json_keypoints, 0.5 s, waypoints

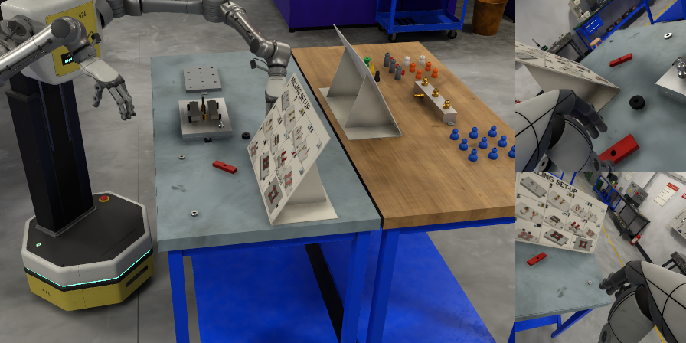R 580 -301 260, 0 0 -100, 100 0 0, 104, tips 9 -10 133, 25 112 135, 7 113 135, -11 113 131. L 792 223 47, 2 -3 -100, -49 87 -3, 40, tips 14 -22 134, 25 -79 136, 7 -79 135, -11 -43 71. Base. Camera 1725 -1398 1035, -44 72 -54, 85 52 0
{"right": {"points": [580.6, -301.1, 380.5, 518.4, -301.0, 260.6, 642.1, -300.9, 260.3], "thumb": [8.8, -9.9, 133.1], "index": [24.9, 112.2, 134.9], "middle": [6.5, 112.7, 135.3], "ring": [-11.4, 113.1, 131.3]}, "left": {"points": [789.5, 226.9, 166.7, 776.9, 249.7, 45.7, 806.5, 197.2, 47.8], "thumb": [14.0, -22.4, 134.0], "index": [25.3, -79.1, 135.8], "middle": [7.1, -78.7, 135.2], "ring": [-10.6, -43.4, 71.1]}, "base": [0.0, 0.0, 0.000]}

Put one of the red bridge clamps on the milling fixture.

{"right": {"points": [580.6, -301.0, 380.5, 518.5, -300.9, 260.7, 642.2, -300.9, 260.4]}, "left": {"points": [789.9, 228.1, 142.5, 778.8, 247.4, 21.7, 805.2, 202.0, 23.5], "thumb": [14.1, -24.4, 134.0], "index": [25.3, -75.9, 135.8], "middle": [6.1, -78.0, 135.2], "ring": [-10.6, -43.4, 72.1]}, "base": [0.1, 0.0, 0.000]}
